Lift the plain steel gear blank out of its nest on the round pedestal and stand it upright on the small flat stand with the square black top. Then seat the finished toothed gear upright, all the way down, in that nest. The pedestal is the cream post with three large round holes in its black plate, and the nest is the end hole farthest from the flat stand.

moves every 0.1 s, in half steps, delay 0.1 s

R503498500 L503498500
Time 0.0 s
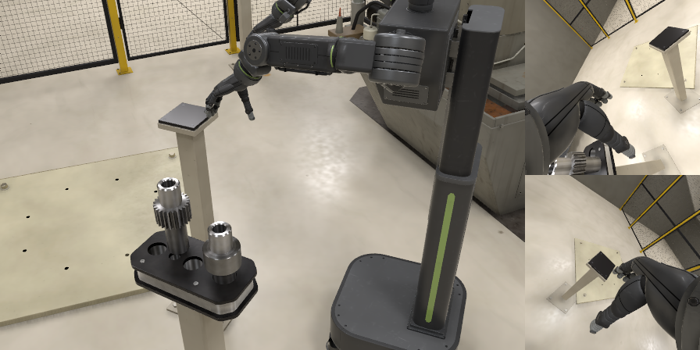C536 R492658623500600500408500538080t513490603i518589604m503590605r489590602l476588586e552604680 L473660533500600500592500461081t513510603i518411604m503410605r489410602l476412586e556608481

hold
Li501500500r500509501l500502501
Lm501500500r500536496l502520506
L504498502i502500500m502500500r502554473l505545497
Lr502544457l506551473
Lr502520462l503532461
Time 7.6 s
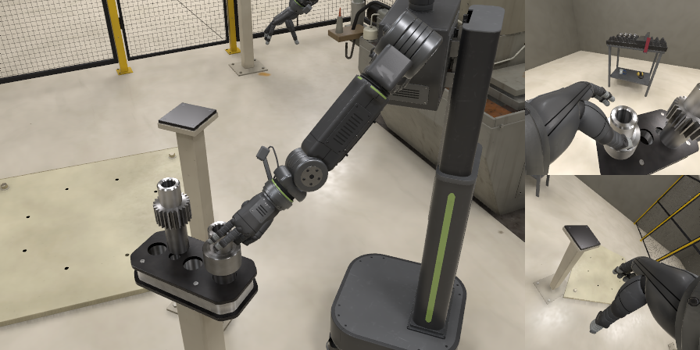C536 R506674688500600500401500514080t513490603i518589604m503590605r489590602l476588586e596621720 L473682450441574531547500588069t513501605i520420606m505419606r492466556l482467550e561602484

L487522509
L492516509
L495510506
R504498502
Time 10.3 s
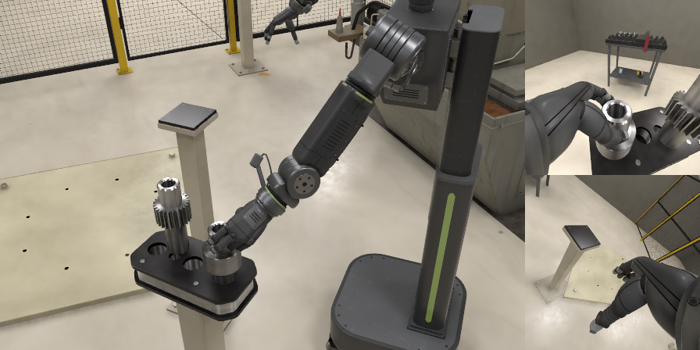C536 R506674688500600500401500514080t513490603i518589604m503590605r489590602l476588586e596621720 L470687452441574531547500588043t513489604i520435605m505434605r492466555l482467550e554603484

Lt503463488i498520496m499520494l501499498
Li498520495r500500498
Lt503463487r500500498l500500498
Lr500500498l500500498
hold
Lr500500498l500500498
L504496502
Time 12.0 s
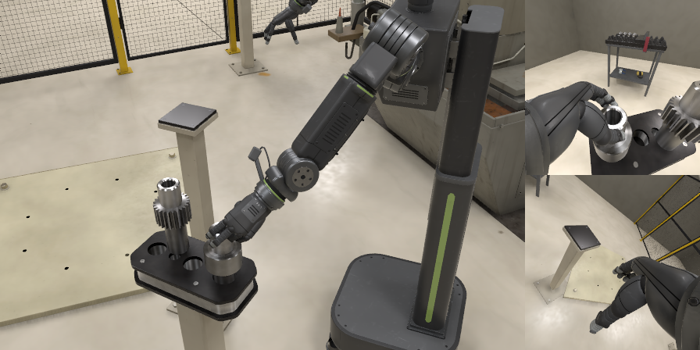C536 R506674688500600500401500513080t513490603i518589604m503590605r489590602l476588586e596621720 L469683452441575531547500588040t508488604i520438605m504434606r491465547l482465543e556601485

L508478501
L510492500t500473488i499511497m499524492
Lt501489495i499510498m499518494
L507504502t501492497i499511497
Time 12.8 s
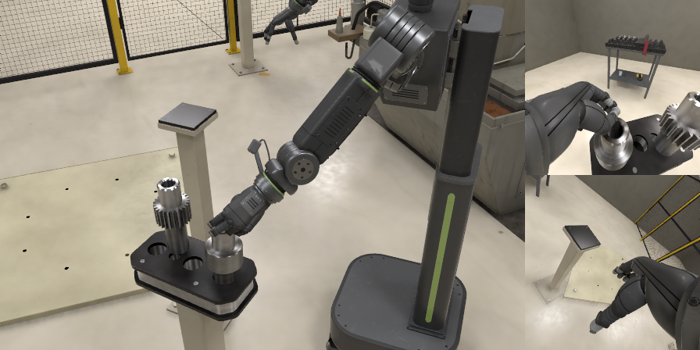C536 R506674687500600500401500513080t513490603i518589604m503590605r489590602l476588586e596621720 L469678451440574530547501589000t515456597i519453603m506448604r491464547l482465542e558600486

Lm498514493
Lt501492494
Li499509496
hold
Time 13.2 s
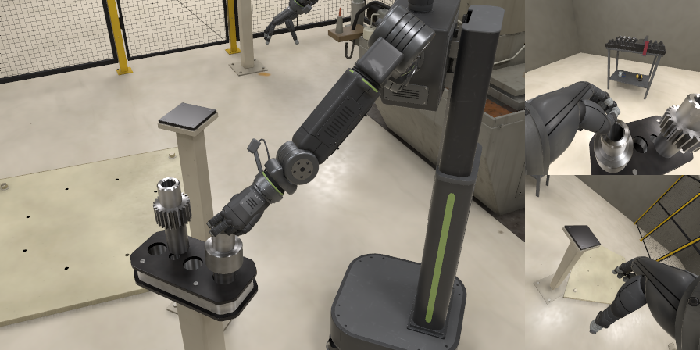C536 R506674687500600500401500514080t513490603i518589604m503590605r489590602l476588586e596621720 L468677451440574530546502589000t514456597i519453603m505450604r491464547l482465542e558600486

Lt501494496i499508497m500511494r500499499
Lt500502500i499503499m500507496r500499498l500499499
Lt500510504i499498501m500503498
Lt499511506i500499502m500500502r500499498l500499499
Lt498515507i501494503m500494504r500501502l500501502
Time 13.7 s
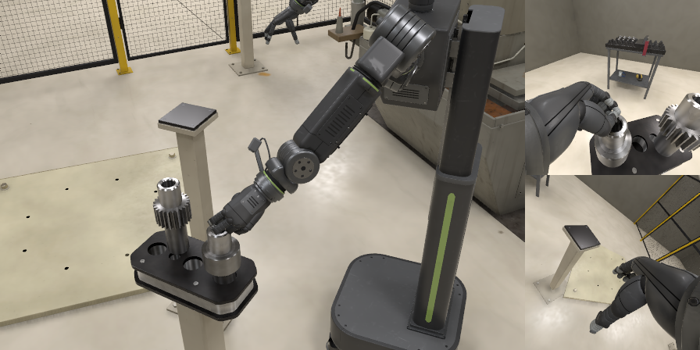C536 R506674688499600500401499514080t513490603i518589604m503590605r489590602l476588586e596621720 L469677452440574530547502589000t514459597i520453603m505454601r492463546l481464542e558600486

Lt499507505i501500502m500500503r500503510l501503509
L503500500t500501503i500503501m500502502
Lt500498501i500506500m500504501
Lt500496500i499507499m500505500
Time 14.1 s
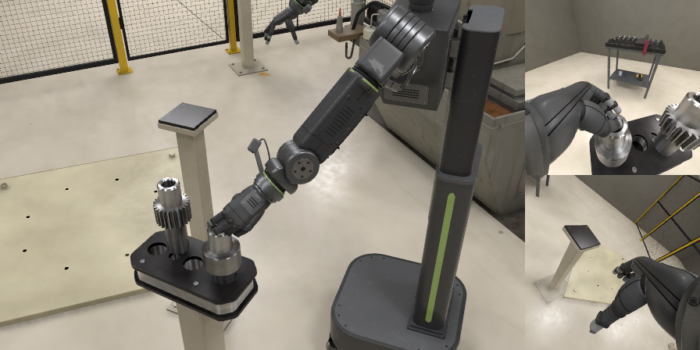C536 R506674688500600500401500514080t513490603i518589604m503590605r489590602l476588586e596621720 L469678452440574531547501589006t512470604i521451606m505453605r492466553l482467548e558600486

Lt500496500i500504499m500503499
L503498500501500502500t500505500i500492499m500492499
L504498499t500512500i501484501m500485500
L508498497502500506500t500518500i501481500m500482500
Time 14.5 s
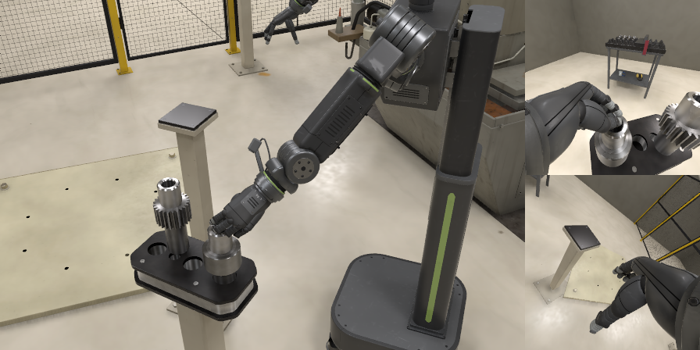C536 R506674688500600500401500513080t513490603i518589604m503590605r489590602l476588586e596621720 L469678452440574531547501589000t512468604i520456605m505455605r492466555l482467550e558600485

L510496497504500509500t500519500i499481500m500483501
L515494497507500512500t500519500i499482500m500478500
L516492495509500516500t500518500i499482500m500477499
L521490495510500520500t501516500i500483499m500481499
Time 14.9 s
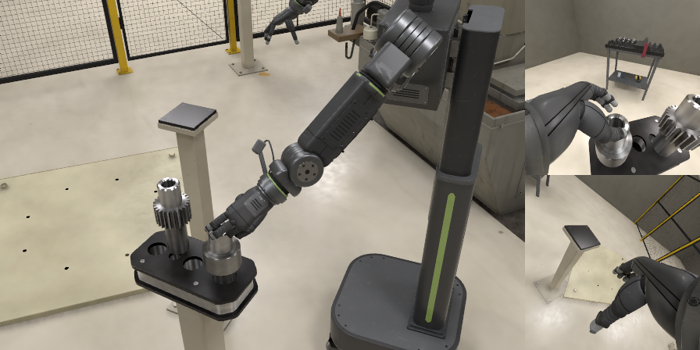C536 R506674688500600500401500513080t513490603i518589604m503590605r489590602l476588586e596621720 L470677451437570532546501589045t512489605i520431606m505432606r492466555l482467550e562602484

L522490493512500523500t501516498i500488499m500486500
L523490491513500525500i500493499
L523490491513500525500t500506499i500495499m500497500
L521490492513500525500e547546486
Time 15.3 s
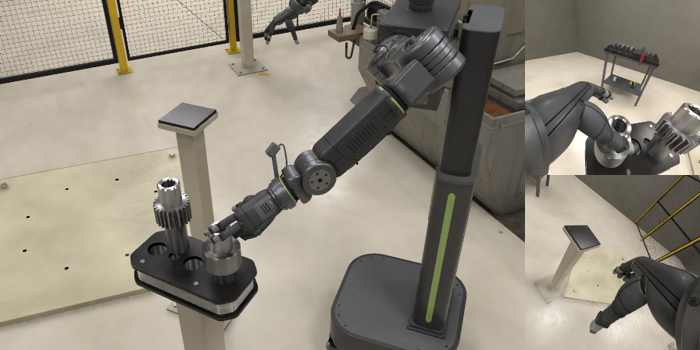C536 R506674688500600500401500513080t513490603i518589604m503590605r489590602l476588586e596621720 L473675450429560537546501589081t513508604i520414605m505411605r492466555l482467550e572610479

L521492492513500525500e527526493
L522492493513502525500
L522490493513502525500
L522488493513502525500
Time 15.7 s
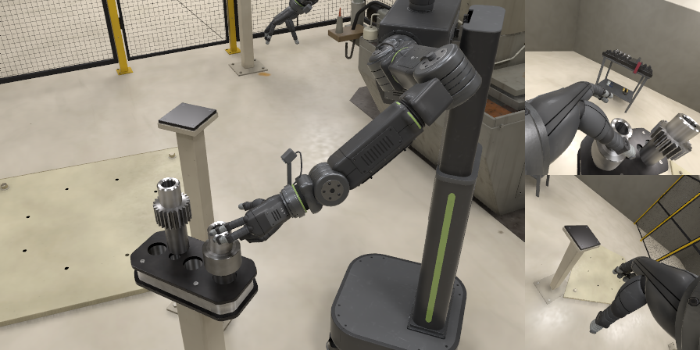C536 R506674688500600500401500514080t513490603i518589604m503590605r489590602l476588586e596621720 L476674448421546541546501589081t513511603i520410604m505410605r492466555l482467550e579616477

L522488493513500525500
L521488492513500525500
L521490492513500525500
L521490492513500525500
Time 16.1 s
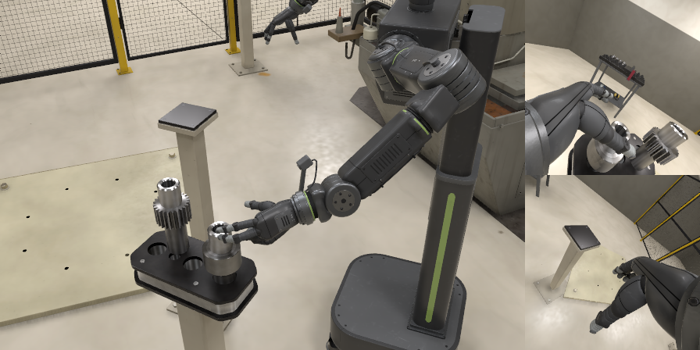C536 R506674688500600500401500513080t513490603i518589604m503590605r489590602l476588586e596621720 L479672447416530544547501589081t513511603i520410604m505410605r492466555l482467550e581618477

L521488492513500525500
L521488492512500523500
L520490493511500522500
L518492494510500520500
